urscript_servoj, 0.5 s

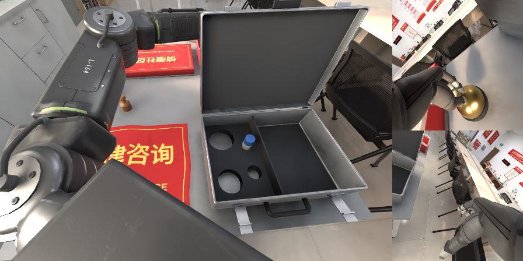R joints 81 110 -49 120 101 -80 14, 346 -451 1031, 0 0 -100, 100 0 0, 81, tips 13 -10 103, 18 89 104, 3 89 105, -11 90 102, -24 88 86. L joints 100 36 -109 67 116 -46 -22, 664 181 864, 0 0 -100, -72 69 0, 4, tips 13 -28 104, 20 -44 105, 5 -46 105, -8 -33 49, -18 -34 44. Torso joints 581. Base. Head 30 55. Camera 115 35 1240, 49 29 -82, 50 -87 0
servoj([1.4117, 1.9137, -0.8573, 2.0889, 1.7573, -1.3974, 0.2503]) # right
rq_move(0) # right
set_thumb([0.013, -0.010, 0.103]) # right
set_index([0.018, 0.089, 0.104]) # right
set_middle([0.003, 0.089, 0.105]) # right
set_ring([-0.011, 0.090, 0.102]) # right
set_little([-0.024, 0.088, 0.086]) # right
servoj([1.7492, 0.6323, -1.9040, 1.1625, 2.0206, -0.8013, -0.3777]) # left
rq_move(242) # left
set_thumb([0.013, -0.028, 0.104]) # left
set_index([0.020, -0.044, 0.105]) # left
set_middle([0.005, -0.046, 0.105]) # left
set_ring([-0.008, -0.033, 0.049]) # left
set_little([-0.018, -0.034, 0.044]) # left
set_torso([0.581])
set_base([0.000, 0.000, 0.0000])
set_head([0.5250, 0.9606])

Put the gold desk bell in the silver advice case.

servoj([1.8503, 0.8842, -1.9707, 1.4116, 1.9639, -0.7947, -0.3061]) # left
rq_move(255) # left
set_thumb([0.013, -0.047, 0.097]) # left
set_index([0.018, -0.037, 0.101]) # left
set_middle([0.005, -0.037, 0.101]) # left
set_ring([-0.008, -0.034, 0.047]) # left
set_little([-0.018, -0.035, 0.044]) # left
set_base([0.000, 0.000, -0.0004])
set_head([0.5228, 0.9602])
